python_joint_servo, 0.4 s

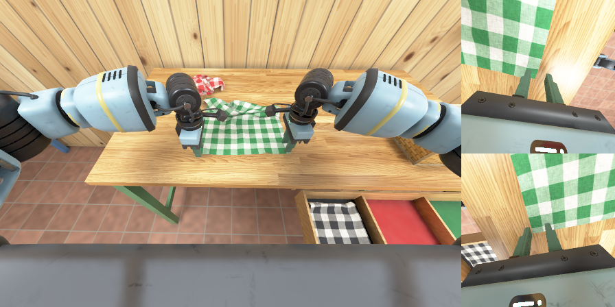R joints 111 39 -85 98 -98 90 -34, 530 -192 832, 0 0 -100, 100 4 0, 28. L joints 116 28 -93 98 -94 86 -22, 511 107 830, 0 0 -100, -100 3 0, 28. Torso joints 356. Base. Head 0 55. Camera 203 0 1246, 57 0 -82, 0 -100 0
right.servo_j([1.937, 0.686, -1.480, 1.718, -1.703, 1.573, -0.589])
right.gripper.move(0.028)
left.servo_j([2.033, 0.497, -1.621, 1.712, -1.643, 1.495, -0.382])
left.gripper.move(0.028)
torso.move(0.356)
base.move(0.000, 0.000, 0.000)
head.move(0.001, 0.960)

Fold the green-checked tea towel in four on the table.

right.servo_j([1.909, 0.694, -1.491, 1.733, -1.729, 1.548, -0.564])
left.servo_j([2.015, 0.479, -1.630, 1.664, -1.657, 1.478, -0.458])
